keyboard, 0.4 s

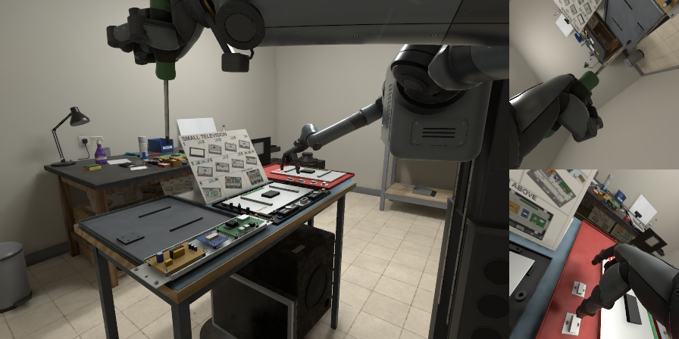R 179 308 1380, -2 100 2, -62 -3 78, 61, tips 17 -8 123, 28 96 125, 6 44 75, -13 40 67. L -189 -83 390, -98 12 -12, 11 -13 -99, 0, tips 23 -36 94, 25 -44 66, 6 -38 65, -13 -38 60. Base. Camera 370, 0 22 98, 100 1 0

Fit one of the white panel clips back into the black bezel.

R> d1 f12 x25 thumb 0 10 0 index -1 -13 0
